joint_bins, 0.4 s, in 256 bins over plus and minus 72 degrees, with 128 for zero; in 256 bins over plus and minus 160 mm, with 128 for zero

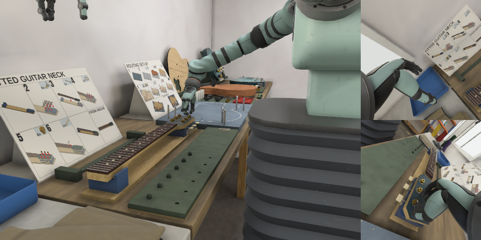R joints 44 68 -67 72 146 -64 -73, 443 -364 57, 0 1 -100, 18 98 1, 9, tips 14 24 91, 15 55 92, 6 37 62. L joints 78 76 -54 110 101 -94 82, 501 253 390, 0 0 -100, -100 0 0, 70, tips 12 2 105, 18 -80 105, 3 -81 105. Torso joints 384. Base. Camera 77 774 329, 32 -92 -24, -94 -33 0

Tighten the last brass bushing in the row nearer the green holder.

127 126 128 125 128 127 125 29 128 128 128 128 128 128 128 128 128 128 128 128 128 128 128 128 221 128 128 128 128 128 128 128 128 128 128 128 128 128
